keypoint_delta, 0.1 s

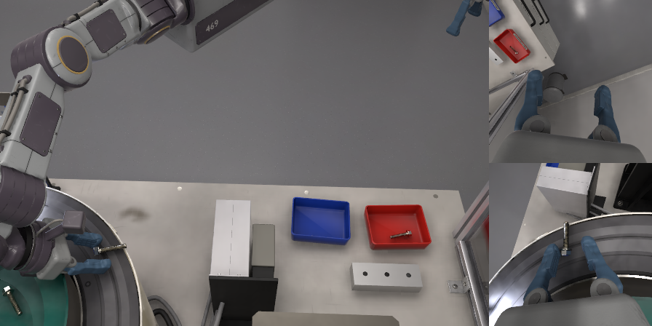R -221 656 329, 58 76 29, 45 0 -89, 30. L 436 589 805, 0 100 0, 69 0 72, 72. Base. Camera 975, 0 80 60, 100 0 0

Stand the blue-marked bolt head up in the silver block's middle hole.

R500500500504500492496500508 L500500500 B500500500
